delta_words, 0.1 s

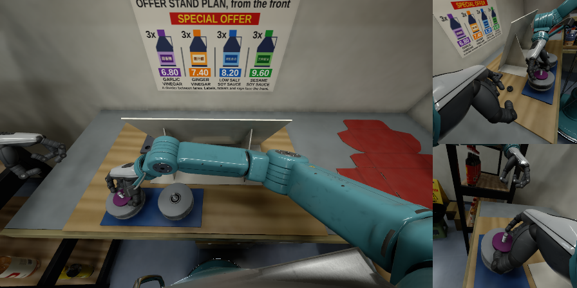R -270 440 180, -30 87 -39, -86 -7 51, 38, tips 16 12 111, 15 84 118, 7 44 63. L -447 363 230, 35 88 -30, -65 0 -76, 18, tips 17 -23 107, 17 -70 108, 6 -43 74. Base. Camera 527, 0 75 66, 100 0 0

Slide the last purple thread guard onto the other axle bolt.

R right 1 up 20 away 2 open 1t500499502i500499498m500499503 L right 0t499501500i500499500m500500500 B500500500
